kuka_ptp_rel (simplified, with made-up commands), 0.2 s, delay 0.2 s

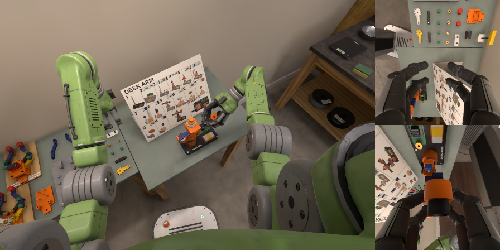R joints 18 2 67 15 160 148 -92, 472 -170 198, -25 71 -66, -94 -33 0, 9, tips 18 -11 146, 18 14 146, -18 4 145, -18 -6 145. L joints 1 -7 69 56 108 162 -54, 515 202 274, 1 -1 -100, 95 32 0, 37, tips 19 27 146, 18 -26 146, -18 -26 146, -18 26 146. Torso joints 842. Base. Camera 99 -12 871, 48 -9 -87, -19 -98 0

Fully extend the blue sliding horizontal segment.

R: PTP_REL {A1 1.65, A2 4.39, A3 -3.10, A4 -2.54, A5 -1.16, A6 0.07, A7 -2.32}
R: GRIP(0.0)
L: PTP_REL {A1 0.01, A2 -0.07, A3 -0.11, A4 0.16, A5 0.08, A6 -0.09, A7 0.07}
L: GRIP(37.4)
